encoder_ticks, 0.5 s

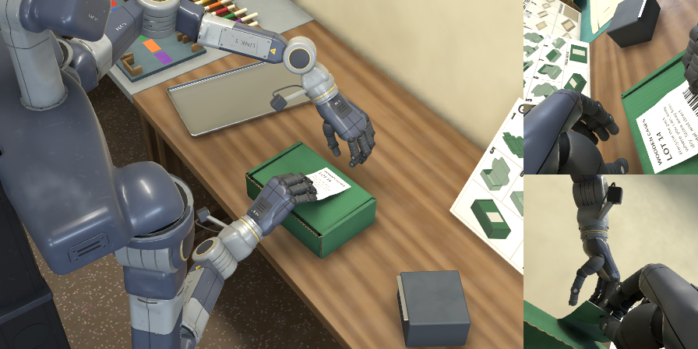R joints -45 -12 3 93 -124 -44 122, 475 -31 106, 93 9 -36, 36 3 93, 0, tips 16 44 123, 22 54 125, 5 55 124, -13 53 121, -27 53 109. L joints 17 88 -104 61 -60 43 131, 596 -13 116, 11 -2 -99, -22 97 -4, 29, tips 15 -25 124, 21 -69 125, 4 -69 125, -12 -70 121, -27 -72 109. Torso joints 595. Base. Camera -173 -942 1259, 37 61 -70, 84 -54 -3
1537,1908,2079,3104,637,1543,3441,0,16,44,123,22,54,125,5,55,124,-13,53,121,-27,53,109,2246,3051,865,2740,1369,2536,3535,29,15,-25,124,21,-69,125,4,-69,125,-12,-70,121,-27,-72,109,595,0,0,2048

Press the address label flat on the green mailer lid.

1537,1908,2079,3104,637,1543,3441,0,18,53,119,20,47,122,5,50,122,-12,52,120,-27,53,109,2255,3055,835,2795,1346,2493,3579,30,15,-24,124,21,-69,126,4,-70,125,-12,-70,121,-27,-72,109,595,0,0,2048
